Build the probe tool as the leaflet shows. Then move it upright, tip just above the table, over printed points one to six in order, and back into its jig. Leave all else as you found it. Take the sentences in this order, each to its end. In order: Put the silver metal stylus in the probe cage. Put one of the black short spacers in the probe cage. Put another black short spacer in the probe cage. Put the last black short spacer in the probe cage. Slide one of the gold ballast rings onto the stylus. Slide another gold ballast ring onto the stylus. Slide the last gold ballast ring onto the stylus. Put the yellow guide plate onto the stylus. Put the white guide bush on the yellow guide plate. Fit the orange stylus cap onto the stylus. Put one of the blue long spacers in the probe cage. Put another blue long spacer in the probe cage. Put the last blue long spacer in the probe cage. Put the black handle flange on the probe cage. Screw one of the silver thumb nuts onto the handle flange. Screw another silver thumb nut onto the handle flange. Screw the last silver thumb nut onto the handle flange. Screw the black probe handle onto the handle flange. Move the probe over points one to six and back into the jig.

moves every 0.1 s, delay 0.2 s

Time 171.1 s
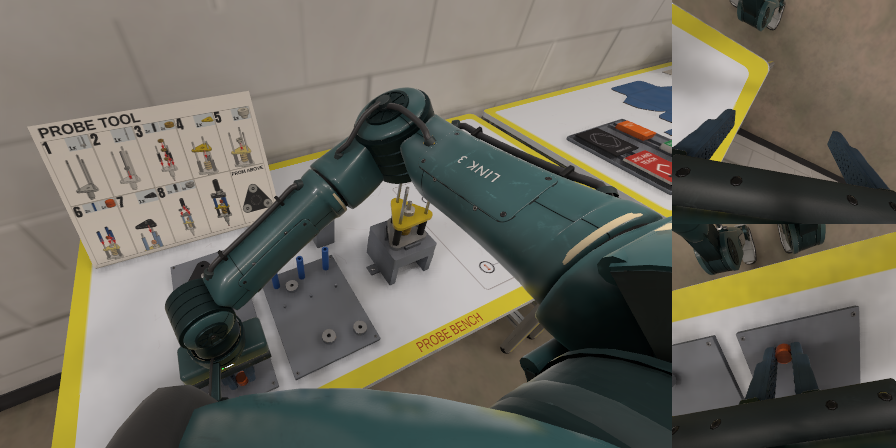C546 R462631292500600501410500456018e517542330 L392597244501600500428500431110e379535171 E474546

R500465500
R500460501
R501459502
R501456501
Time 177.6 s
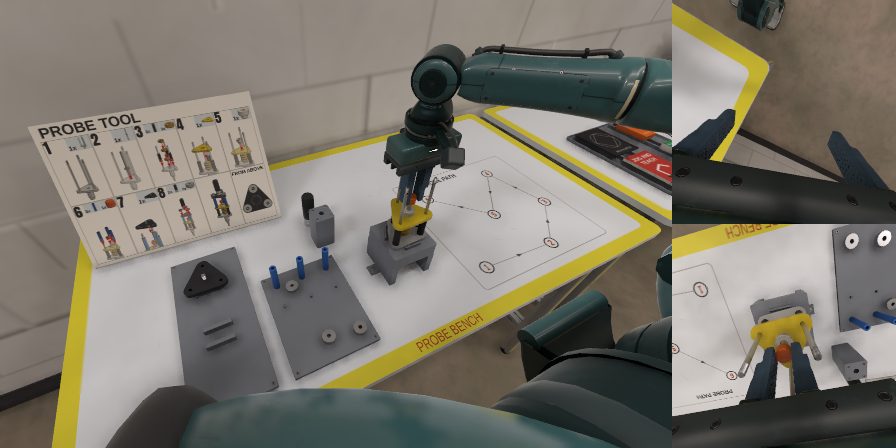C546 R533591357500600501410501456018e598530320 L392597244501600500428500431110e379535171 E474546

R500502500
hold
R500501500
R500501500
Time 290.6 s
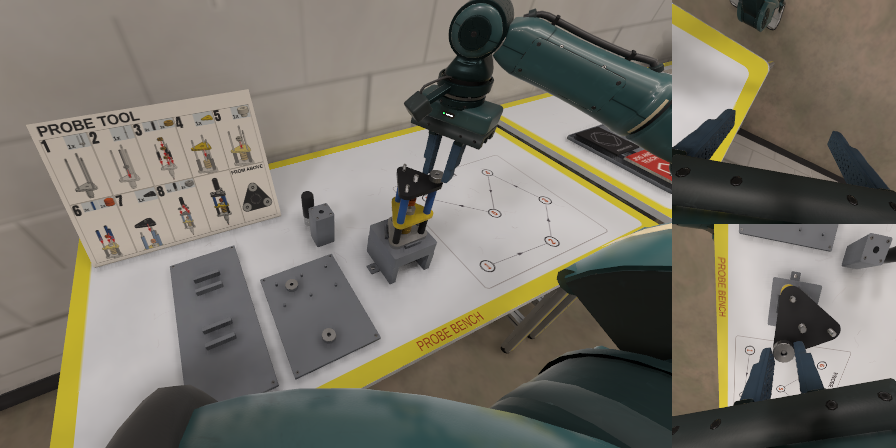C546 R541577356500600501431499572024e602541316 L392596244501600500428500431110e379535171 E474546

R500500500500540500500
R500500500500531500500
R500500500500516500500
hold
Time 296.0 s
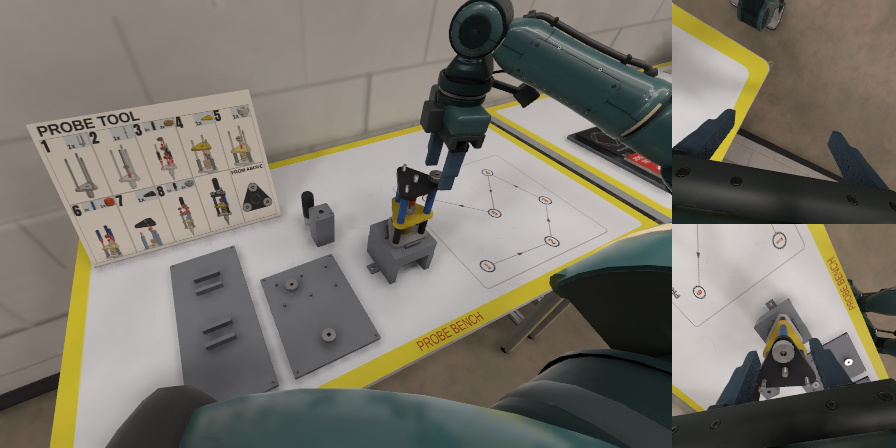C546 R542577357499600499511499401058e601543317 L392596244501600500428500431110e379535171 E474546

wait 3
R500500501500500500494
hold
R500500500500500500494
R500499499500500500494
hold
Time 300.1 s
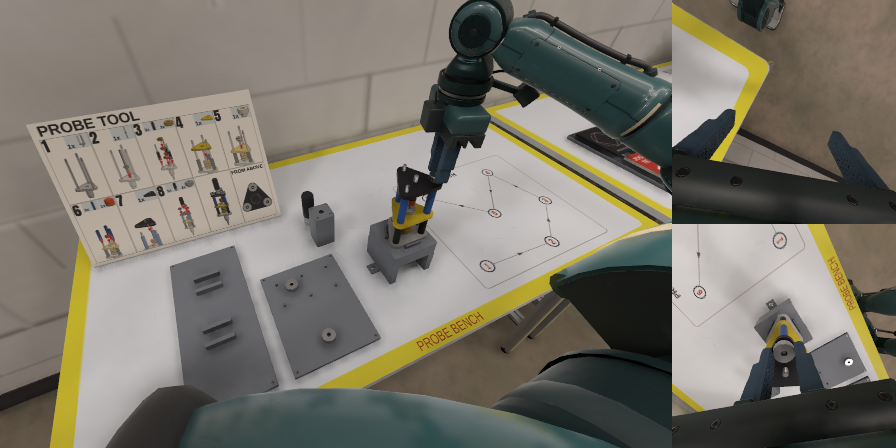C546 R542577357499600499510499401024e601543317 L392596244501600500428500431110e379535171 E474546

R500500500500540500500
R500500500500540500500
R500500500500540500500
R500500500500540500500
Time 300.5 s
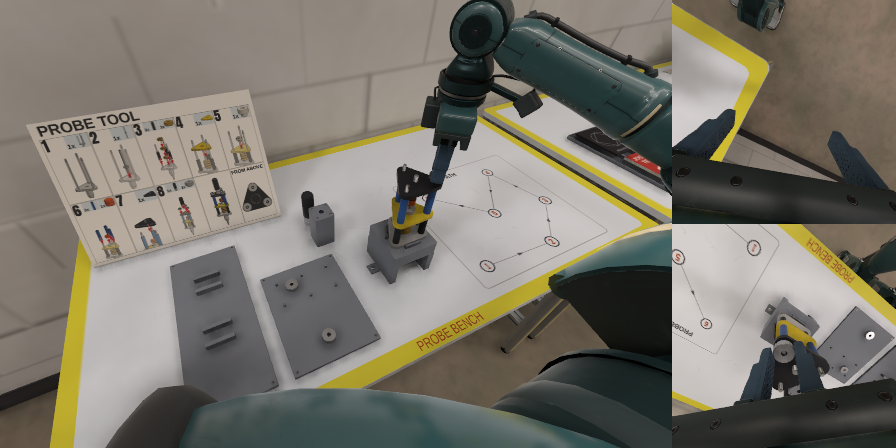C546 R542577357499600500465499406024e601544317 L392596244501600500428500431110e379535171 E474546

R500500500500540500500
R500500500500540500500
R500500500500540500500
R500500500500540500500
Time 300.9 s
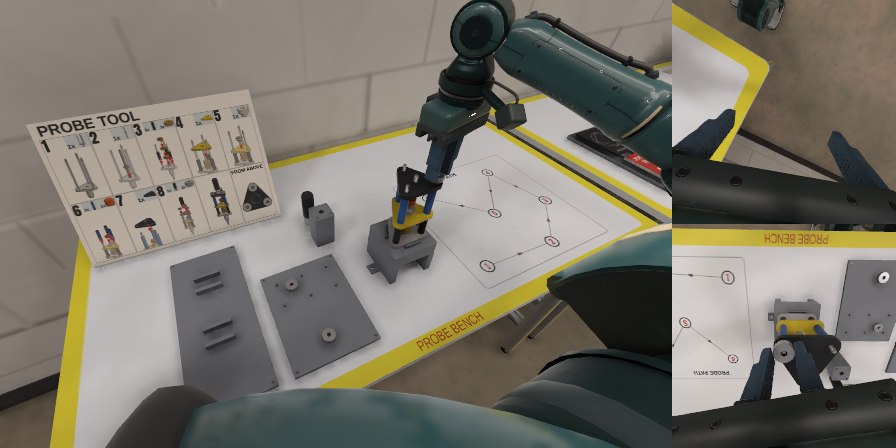C546 R542577356499600501423499436024e602544316 L392596244501600500428500431110e379535171 E474546

R500500500500540500500
R500500500500540500500
R500500500500541500500
R500500500500541500500
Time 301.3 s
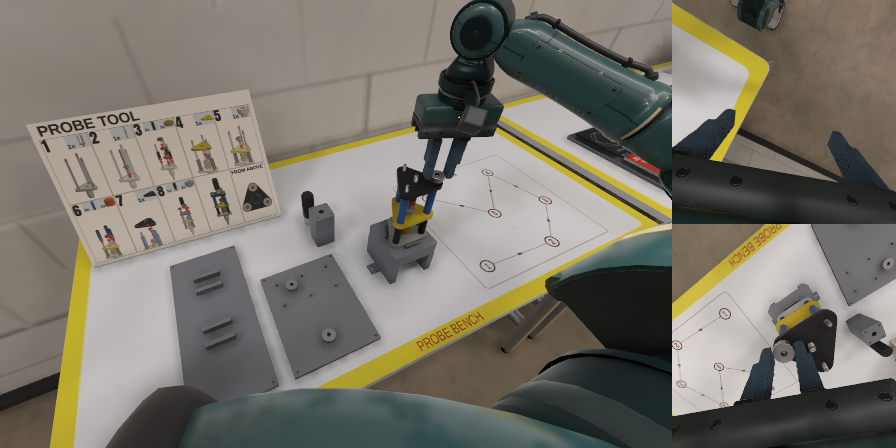C546 R542577356499600501400499498024e602544316 L392596244501600500428500431110e379535171 E474546

R500500500500540500500
R500500500500540500500
R500500500500540500500
R500500500500540500500
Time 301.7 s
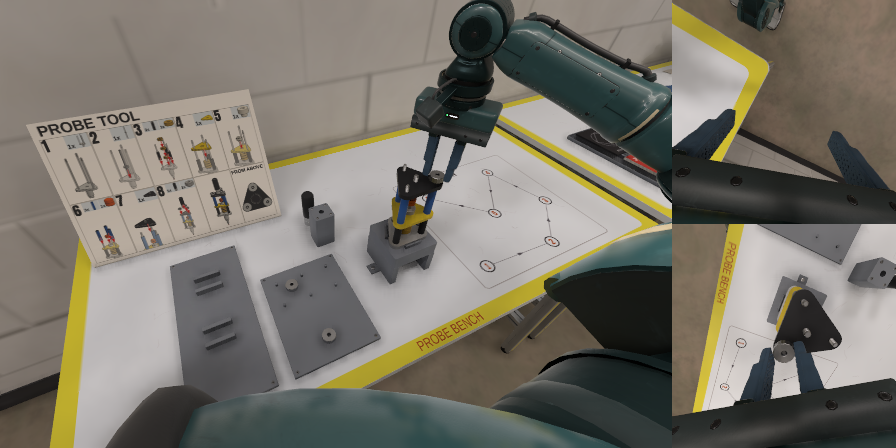C546 R541577356500600501413499549024e601545317 L392596244501600500428500431110e379535171 E474546

R500500500500540500500
R500500500500540500500
R500500500500531500500
R500500500500515500500
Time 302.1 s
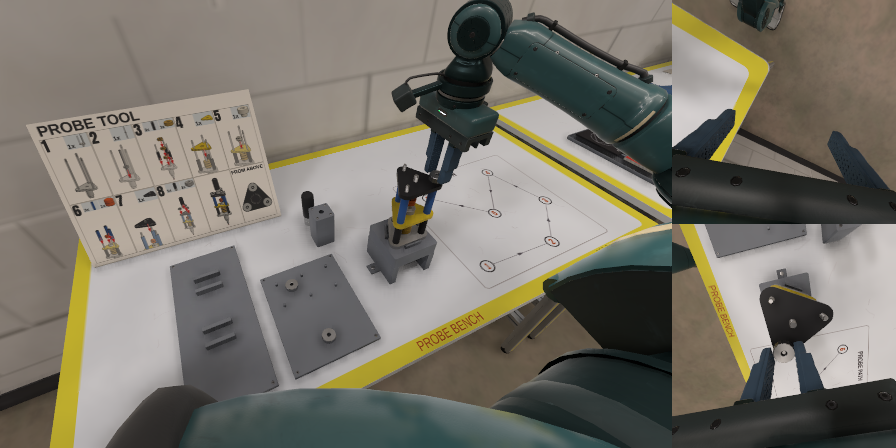C546 R541577357501600501462499593024e601546317 L392596244501600500428500431110e379535171 E474546

R500500500500504500500
hold
hold
R500500500500500500534
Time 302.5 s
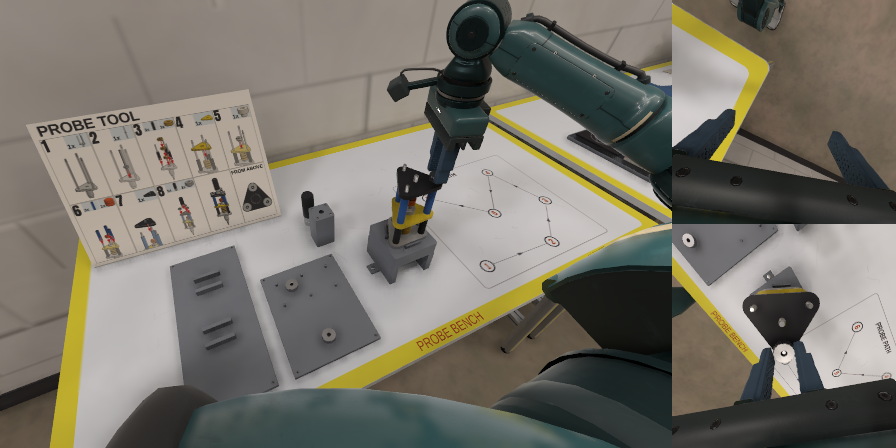C546 R541577357501600501490499599024e600546317 L392596244501600500428500431110e379535171 E474546

hold
hold
hold
hold
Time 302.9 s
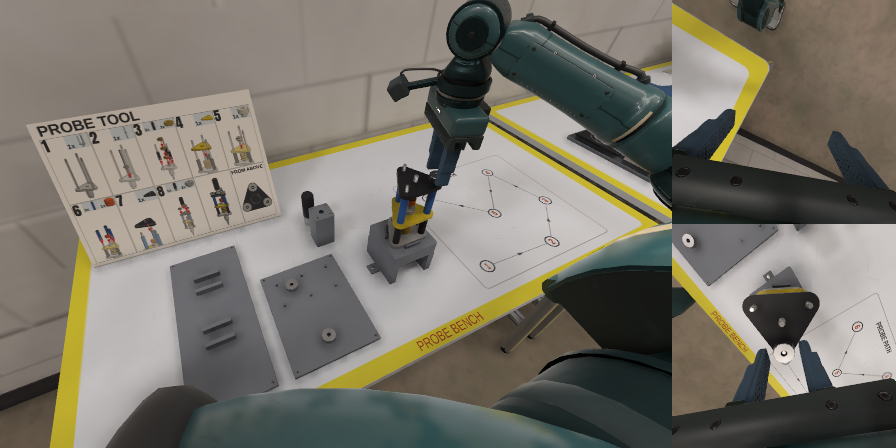C546 R541577357501600501490499599035e600546317 L392596244501600500428500431110e379535171 E474546

hold
hold
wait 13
R500500500500493500500
R500500500500481500500
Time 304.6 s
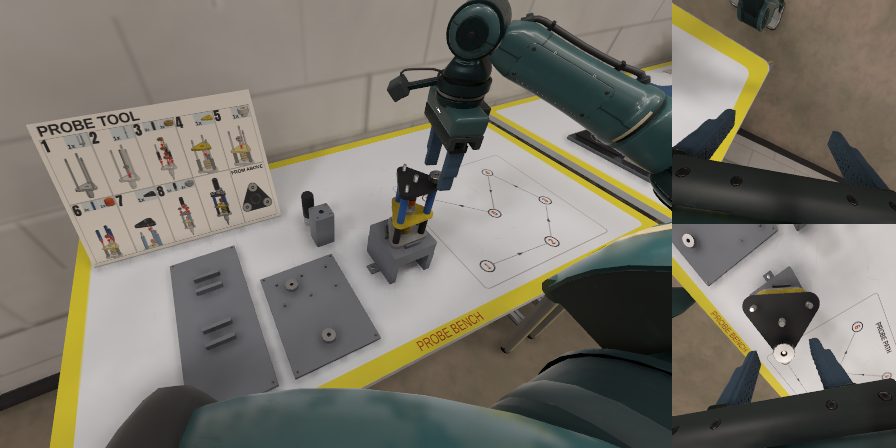C546 R541577357501600501490499599058e600546317 L392596244501600500428500431110e379535171 E474546

R500500500500472500500
R500500500500469500500
R500500500500469500500
R500500500500469500500
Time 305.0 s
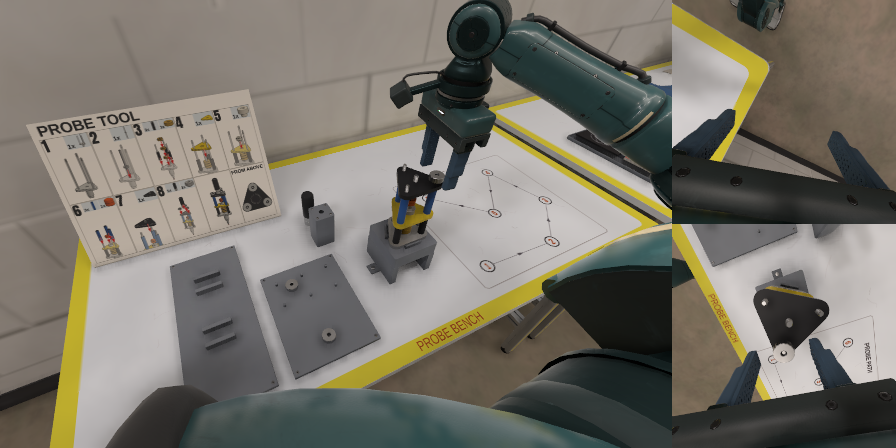C546 R541577357501600501460499592058e601546317 L392596244501600500428500431110e379535171 E474546

R501500500500469500500
R501500500500469500500
R500500500500469500500
R499500500500469500500
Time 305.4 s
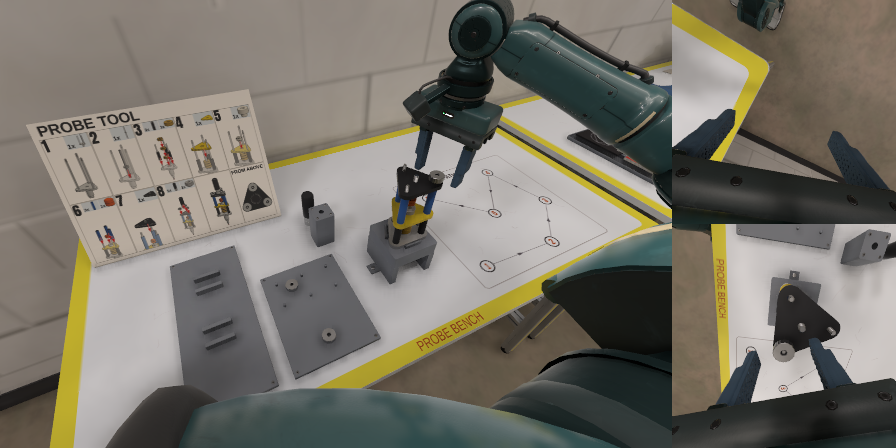C546 R541577356500600501427499569058e601546317 L392596244501600500428500431110e379535171 E474546

R499500500500469500500
R500500500500469500500
R500500500500469500500
R500500500500469500500
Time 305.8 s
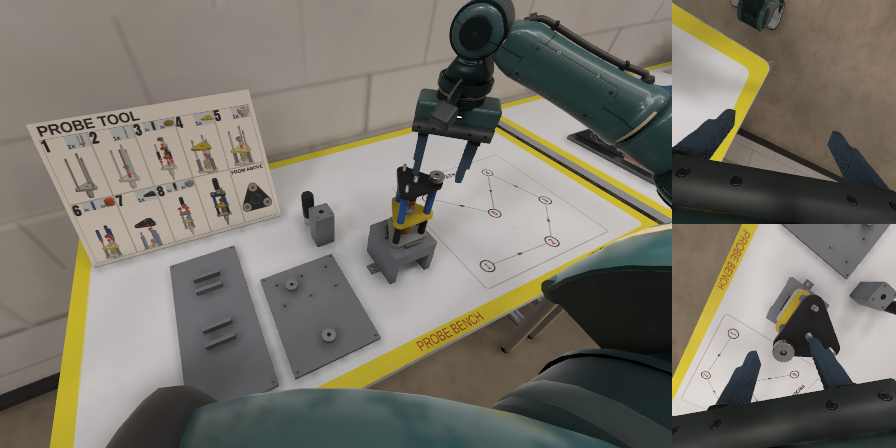C546 R541577356500600502403499523058e601546317 L392596244501600500428500431110e379535171 E474546

R500500500500469500500
R500501500500469500500
R500500500500469500500
R500500500500469500500
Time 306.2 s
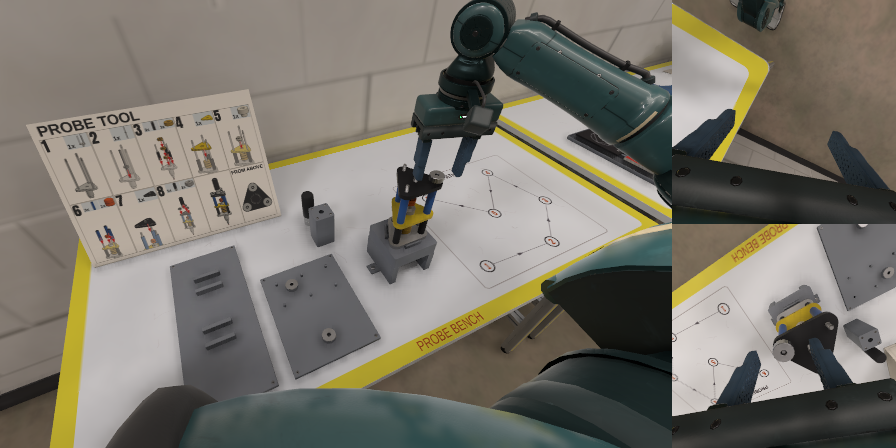C546 R542577356499600501403499477058e601546316 L392596244501600500428500431110e379535171 E474546

R499500500500469500500
R499500500500469499500
R500500500500469499500
R501500500500469500500
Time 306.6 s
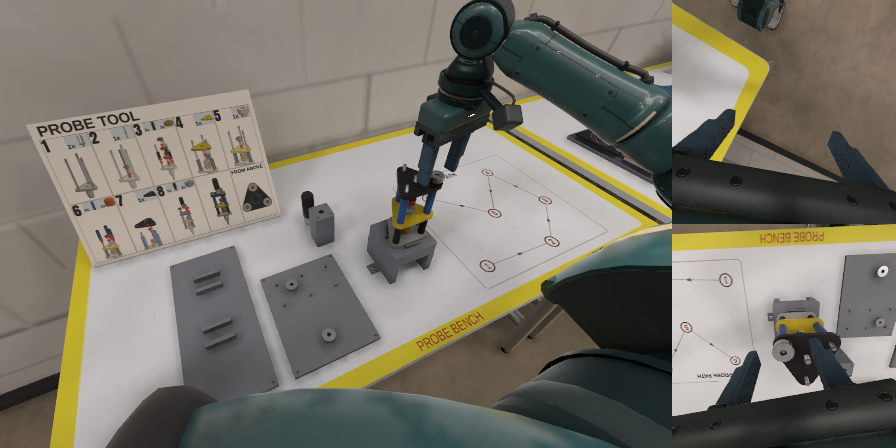C546 R542577356498600501423499436058e601546317 L392596244501600500428500431110e379535171 E474546

R501500500500469500500
R500500500500469500500
R500500500500469500500
R501500500500469500500
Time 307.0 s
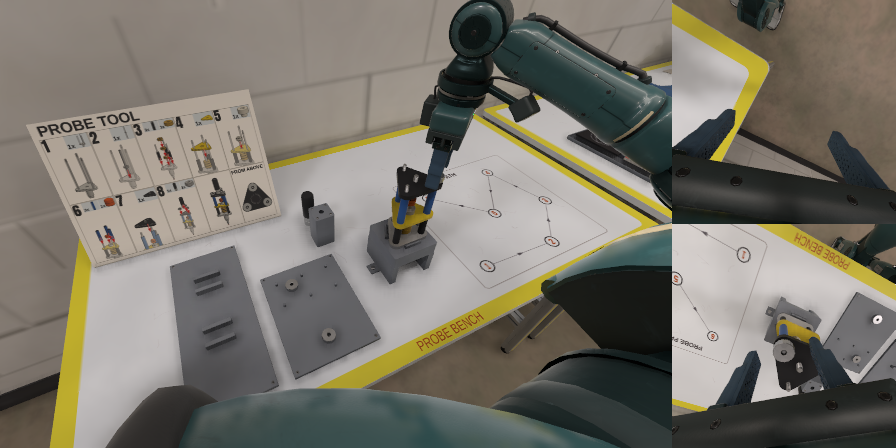C546 R542577357499600500455500411058e601546317 L392596244501600500428500431110e379535171 E474546

R501500500500469500500
R500500500500476500500
R500500500500488500500
hold
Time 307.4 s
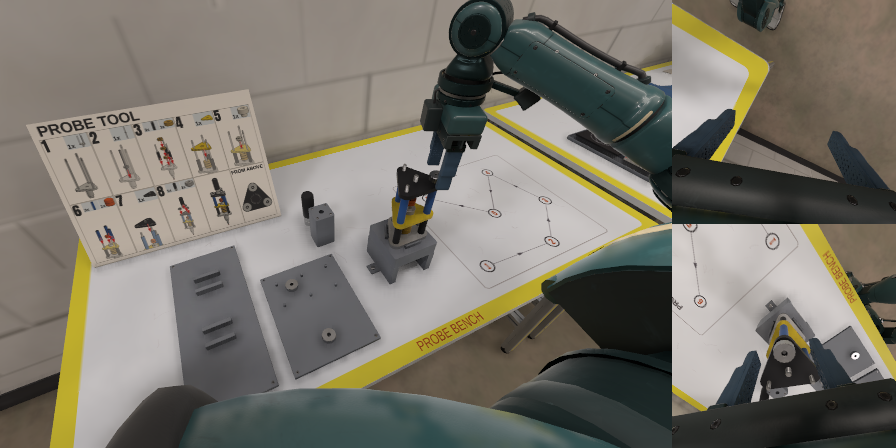C546 R542577357499600499500499400058e600546317 L392596244501600500428500431110e379535171 E474546

R500500499
hold
hold
hold
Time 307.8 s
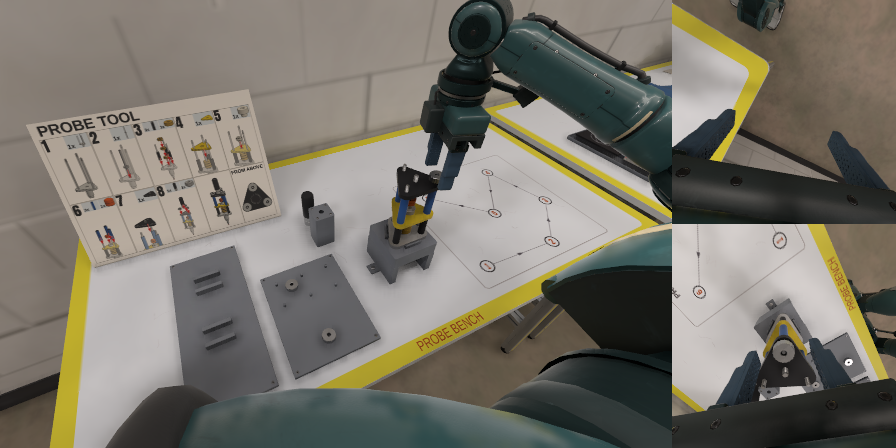C546 R542577357499600499511499401058e600546317 L392596244501600500428500431110e379535171 E474546

hold
R500500500500500500494
hold
R500500500500500500494
hold
R500500500500500500494
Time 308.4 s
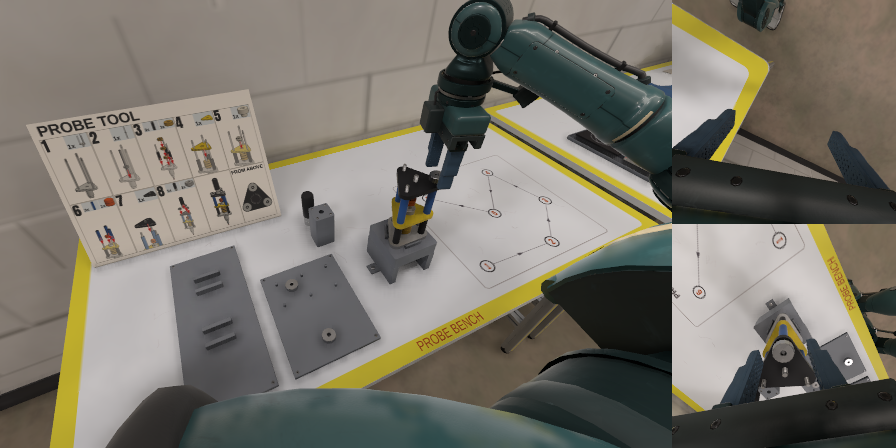C546 R542577357499600499510499401052e600546317 L392596244501600500428500431110e379535171 E474546

hold
R500500500500500500494
hold
R500500500500500500494
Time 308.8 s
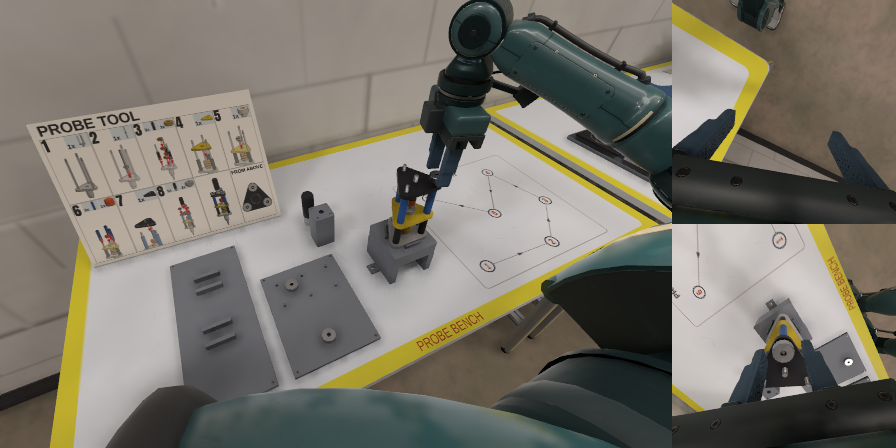C546 R542577357499600499510499401041e600546317 L392596244501600500428500431110e379535171 E474546

hold
R500500500500500500494
hold
R500500500500500500494
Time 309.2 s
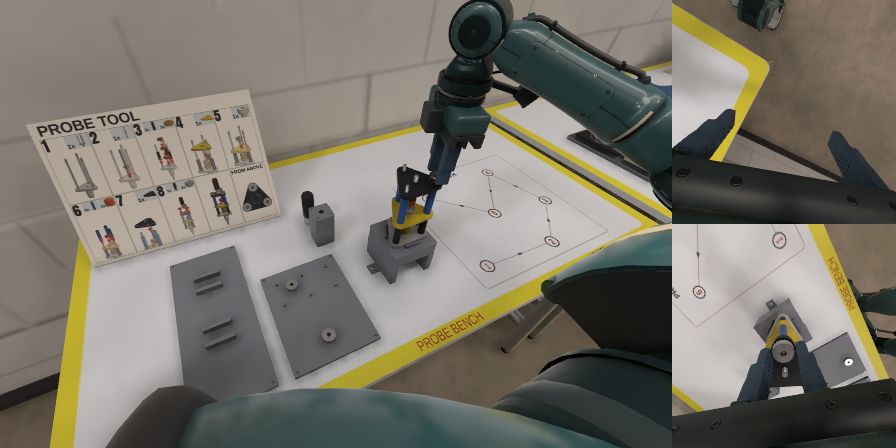C546 R542577357499600499510499401029e600546317 L392596244501600500428500431110e379535171 E474546

hold
R500500500500500500494
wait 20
R500500500500508500500
R500500500500523500500
R500500500500534500500
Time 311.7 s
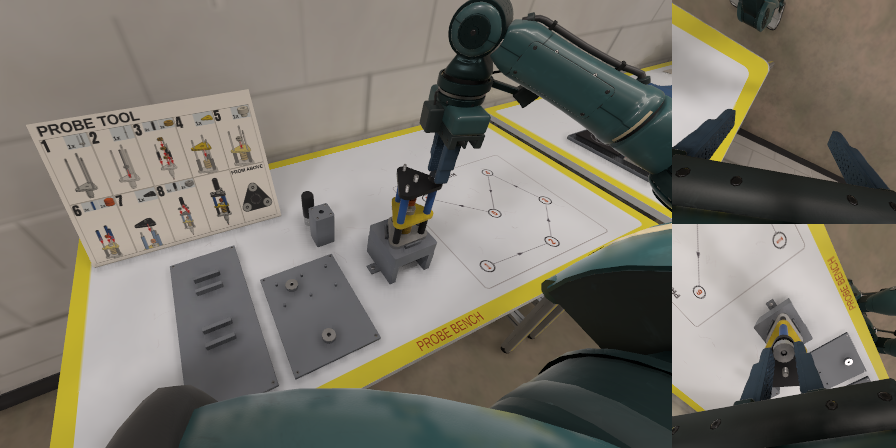C546 R542577357499600499510499401024e600546317 L392596244501600500428500431110e379535171 E474546

R500500499500537500500
R500500499500537500500
R500500500500537500500
R499500500500538500500
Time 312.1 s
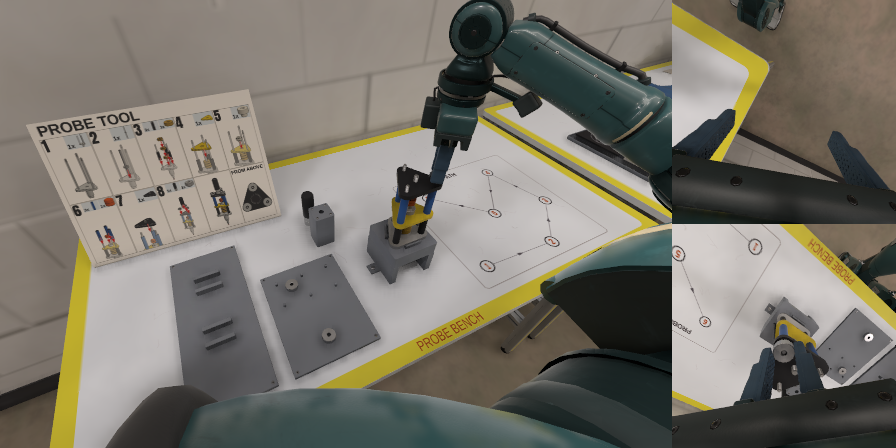C546 R542577357499600500468499405024e601547317 L392596244501600500428500431110e379535171 E474546

R500500500500538500500
R500500500500537500500
R500500500500529500500
R500500500500514500500
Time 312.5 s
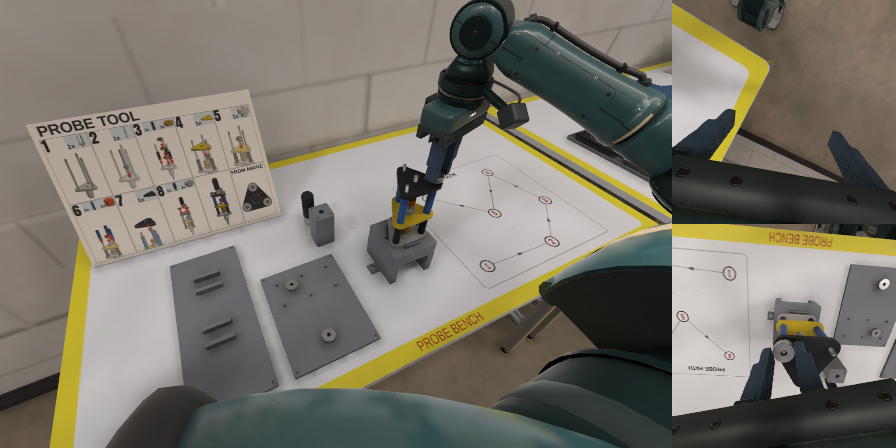C546 R542577356499600501422500437024e601547317 L392596244501600500428500431110e379535171 E474546

hold
hold
R500500500500500500534e498505501
hold
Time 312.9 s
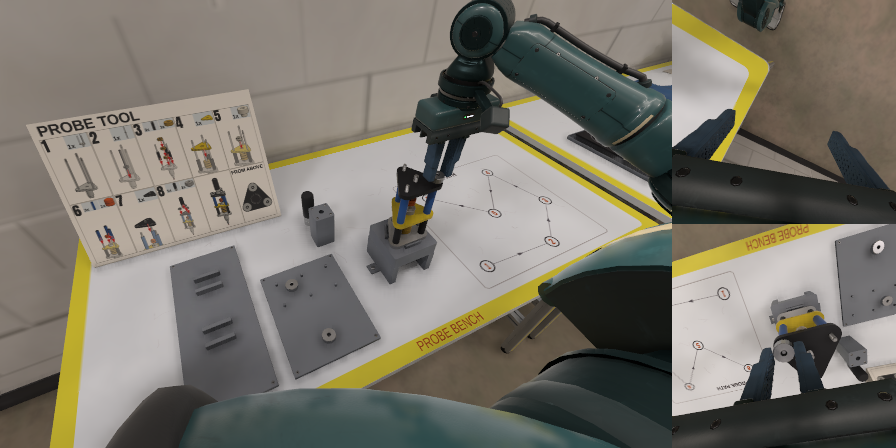C546 R542577356499600501409500459024e601547317 L392596244501600500428500431110e379535171 E474546

hold
hold
hold
hold
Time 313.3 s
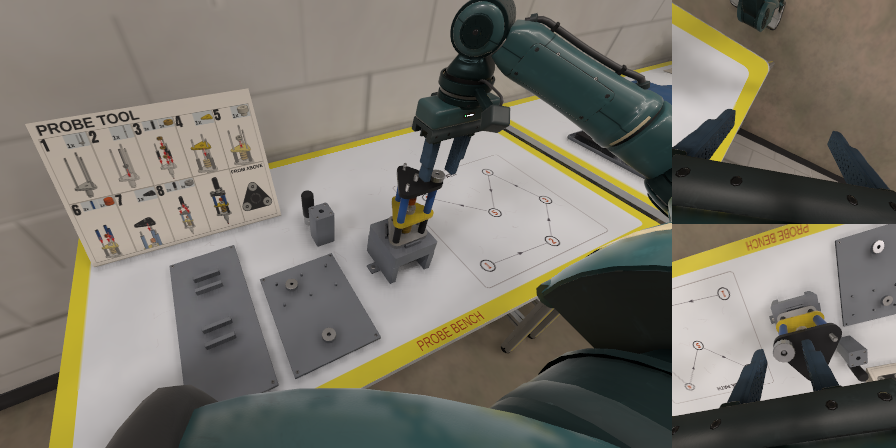C546 R542576356499600501409500459042e600548317 L392595244501600500428500431110e379535171 E474546

hold
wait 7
R500501500500499499472
R500502499499497499500e500497500
R500503499
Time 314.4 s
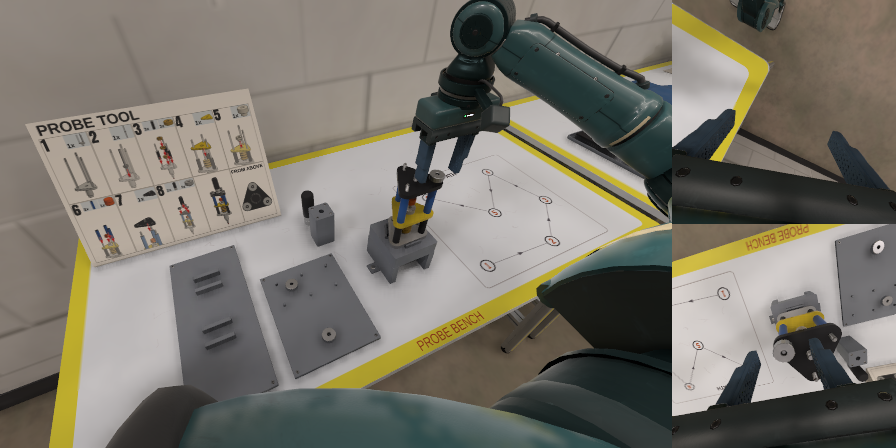C546 R542576356499600501409500459058e600548317 L392595244501600500428500431110e379535171 E474546

R500503500e502495499
hold
R500500501500499500500
R500500500500494500500
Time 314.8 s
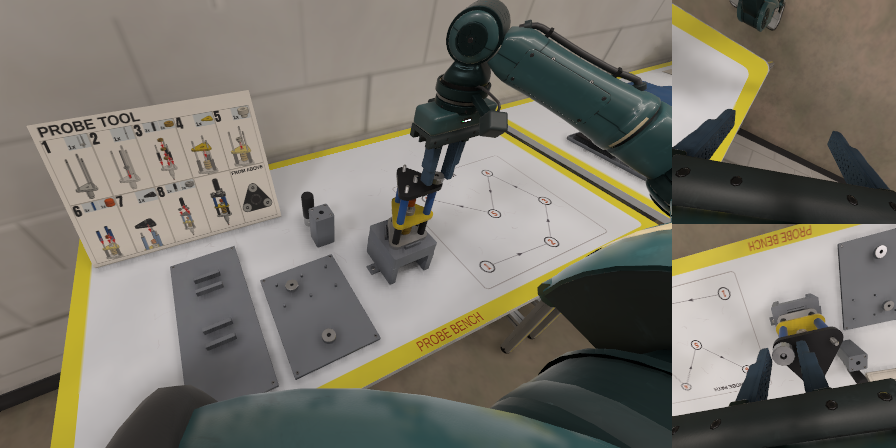C546 R542578356500600500410500457030e600548317 L392596244501600500428500431110e379535171 E474546

R500500500500486500500
R500500499500474500500
R500500499500463500500
R500500500501455500500
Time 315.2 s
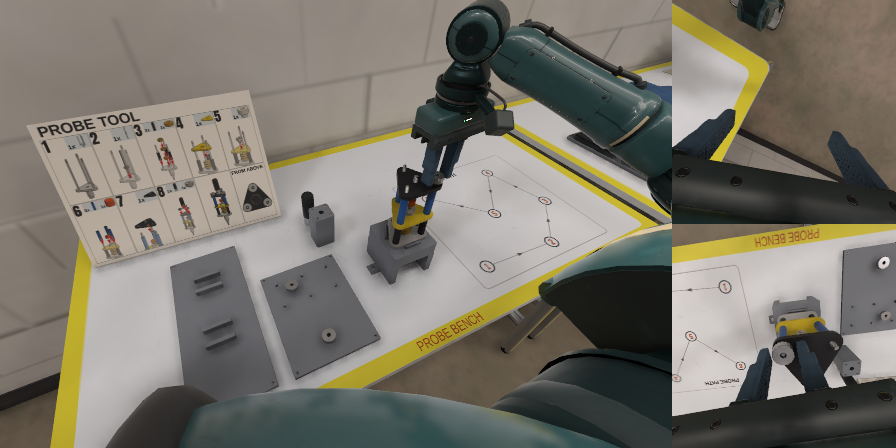C546 R542578356500600500417500444030e600547317 L392596244501600500428500431110e379535171 E474546

R501501500501450500500
R501501500500448500500
R500500500500447500500
R499499500500447500500
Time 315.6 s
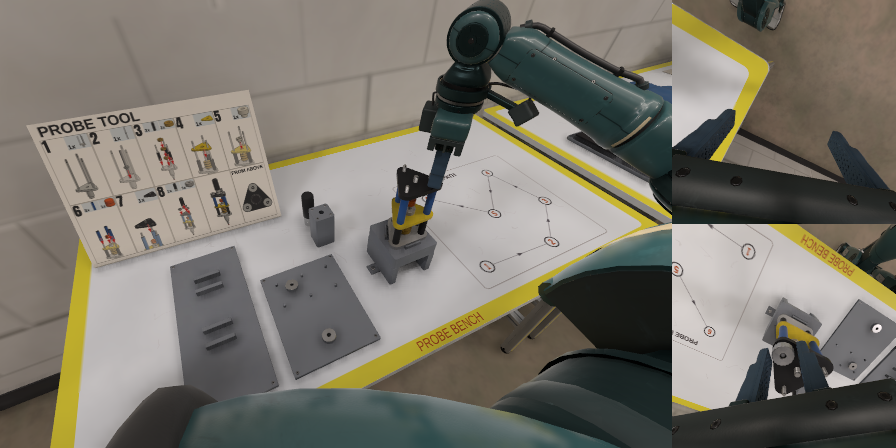C546 R542579356499600501472501404030e601547317 L392596244501600500428500431110e379535171 E474546

R500500500500448500500
R500500500500448500500
R500500501500448500500
R500499501500447500500
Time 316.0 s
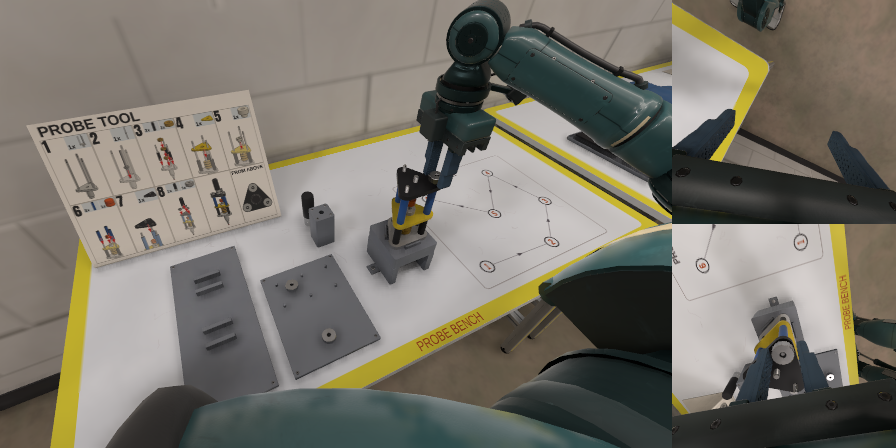C546 R542579357499600500547500412030e601547317 L392596244501600500428500431110e379535171 E474546

R500500500500447500500
R500500500500448500500e502496499
R500500500501448500500
R500500500501452501500
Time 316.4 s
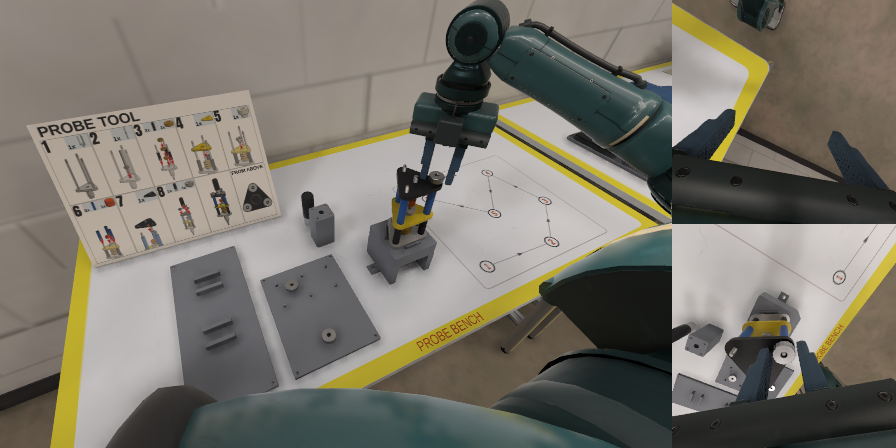C546 R542579357499600499596500471030e600547317 L392596244501600500428500431110e379535171 E474546

R500500500500458500500
R500500501500469500500
R499500501500479500500
R500500500500490500500
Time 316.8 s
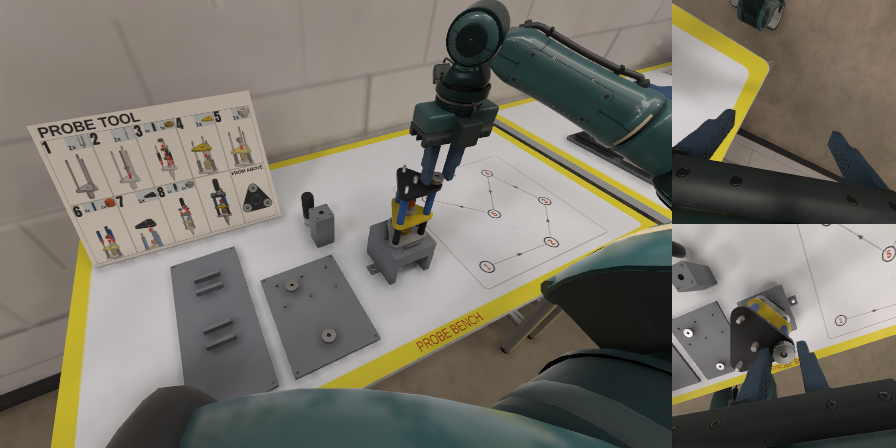C546 R541579357500600499593500537030e601546317 L392596244501600500428500431110e379535171 E474546

R500500500500497500500
hold
R500500500500500500469
hold
hold
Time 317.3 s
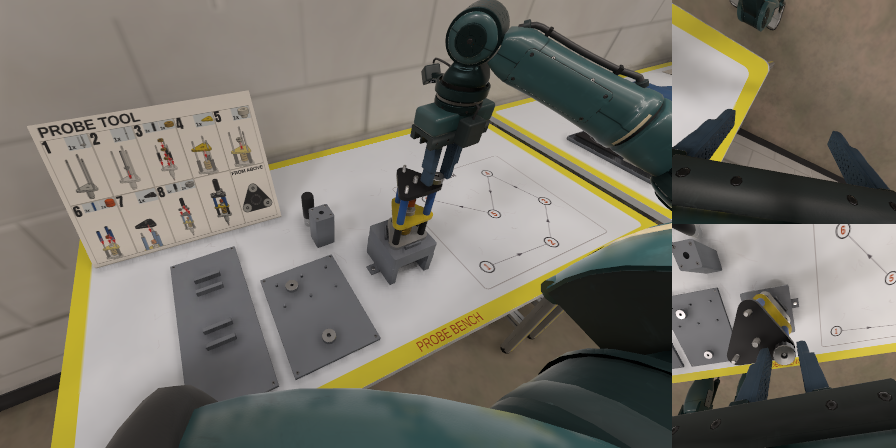C546 R541579357500600499587501549030e601546317 L392596244501600500428500431110e379535171 E474546

hold
hold
hold
R500500500500507500500
R500500500500516500500
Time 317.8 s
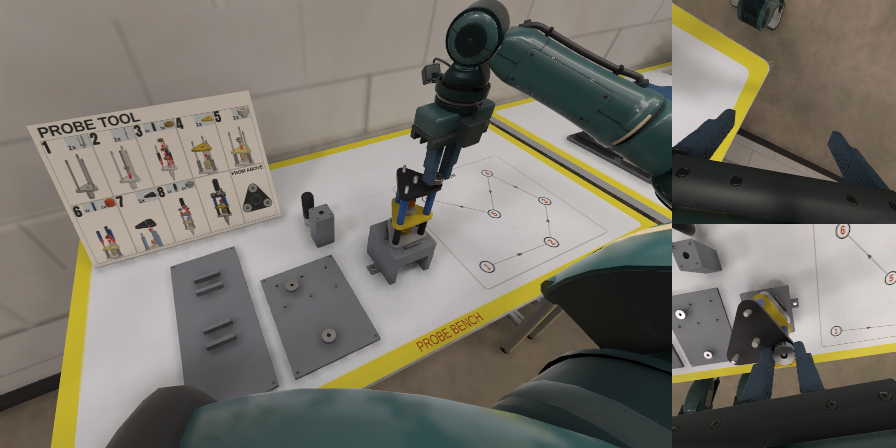C546 R541579357500600499587500549024e601546317 L392596244501600500428500431110e379535171 E474546

R500500499500527500500
R500500499500538500500
R500500500500547500500
R500500500500551500500
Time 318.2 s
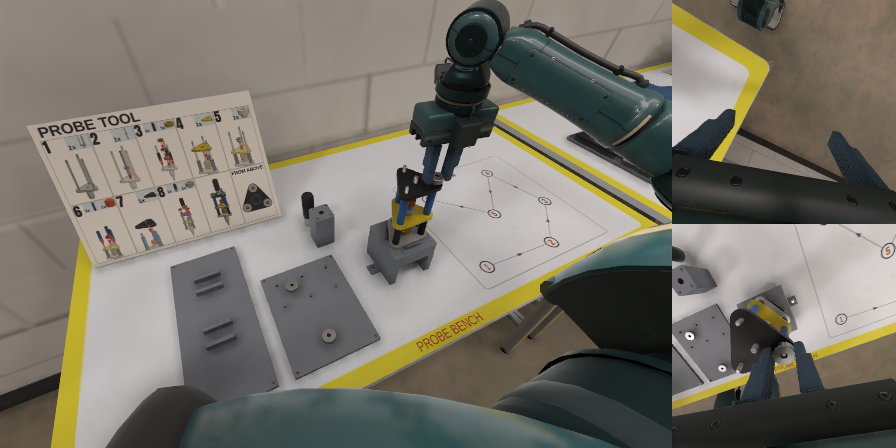C546 R541579357500600499596500528024e601546317 L392596244501600500428500431110e379535171 E474546

R500500500500553500500
R500500500500554500500
R500500500500554500500e501498500
R499500500500554500500
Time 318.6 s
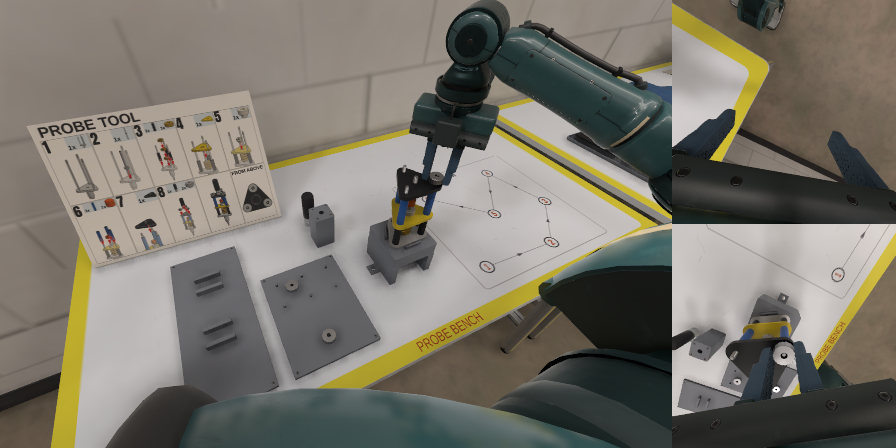C546 R542579357499600500585501448024e601547317 L392596244501600500428500431110e379535171 E474546

R499499500500554500500
R499499500500554500500
R500500500500555501500
R500500500500555501500
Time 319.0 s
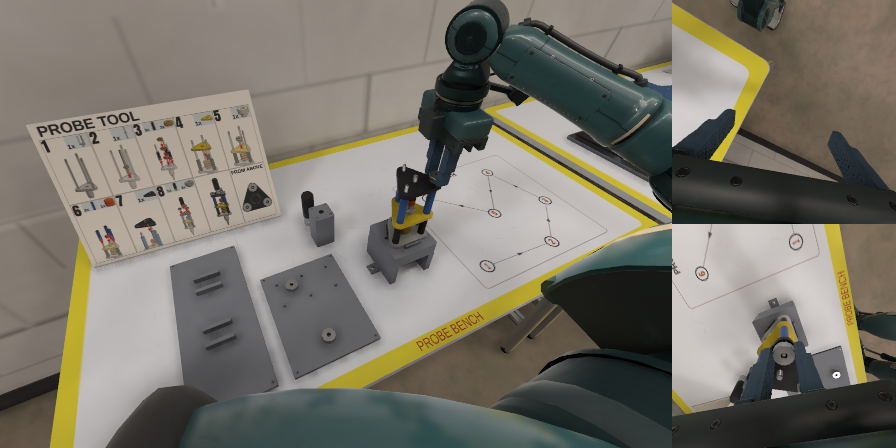C546 R542578357500600500522500402024e600547317 L392596244501600500428500431110e379535171 E474546

R500500500500554500500
R499499500500554500500
R500499500500554500500
R500500500500554500500
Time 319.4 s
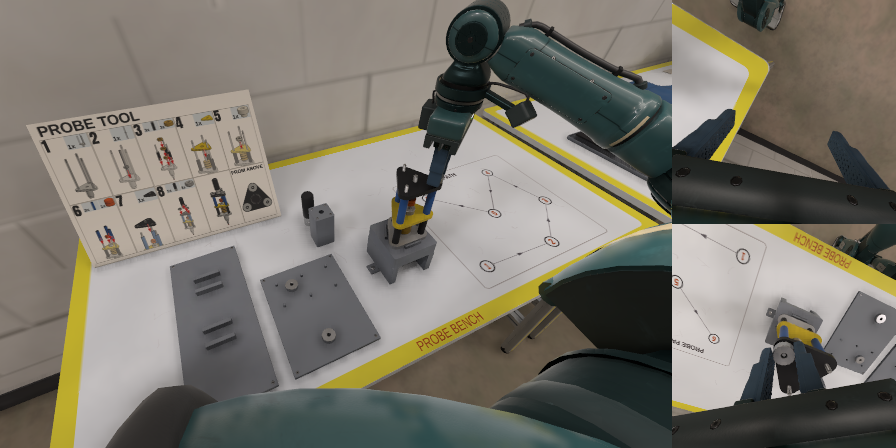C546 R542578356500600501444501417024e600547317 L392596244501600500428500431110e379535171 E474546

R500500500500554500500e501498500
R500499500500554500500e502493500
R500499500500554500500
R500499500500554500500e501496499
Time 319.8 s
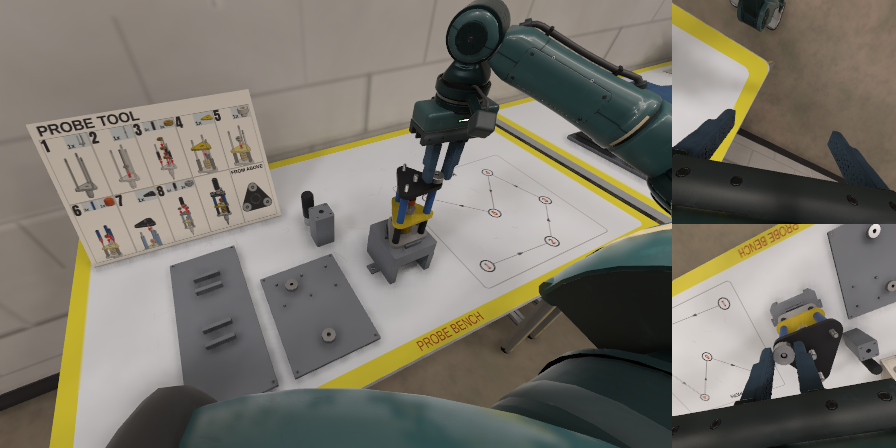C546 R542578356501600501402501482024e600547317 L392596244501600500428500431110e379535171 E474546

R500499500500554500500
R500499500500554500500
R500499500500554500500
R500499500500553500500
